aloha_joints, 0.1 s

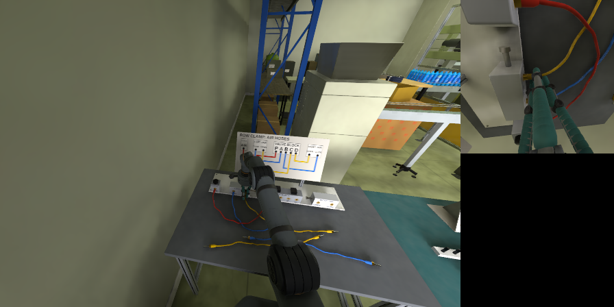R joints -19 2 75 44 -20 74 45, 687 202 50, -2 0 -100, -75 -66 1, 18. Torso joints 856. Base. Camera 24 184 856, 80 14 -58, 17 -99 0
[-0.333, 0.032, 1.304, 0.764, -0.352, 1.284, 0.786, 0.14, 0.856, 0.000, 0.000, 0.000]

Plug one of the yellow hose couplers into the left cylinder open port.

[-0.343, 0.044, 1.257, 0.868, -0.331, 1.195, 0.816, 0.09, 0.855, 0.000, 0.000, 0.000]
